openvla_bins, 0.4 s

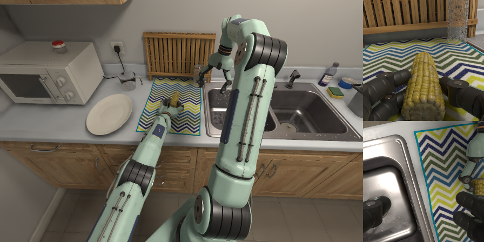R 159 -180 875, -19 72 67, -92 -37 14, 90, tips 0 -58 177, 15 55 178, -15 55 178. L -52 -113 1058, 17 -49 85, 98 13 -13, 35, tips 0 31 176, 15 -26 178, -15 -26 178. Camera 892, 0 -70 -71

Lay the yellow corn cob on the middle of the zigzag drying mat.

128 128 128 128 128 128 152 128 128 128 128 128 128 128 128 128 128 128 128 128 128 128 140 128 163 134 128 94 133 128 94 133
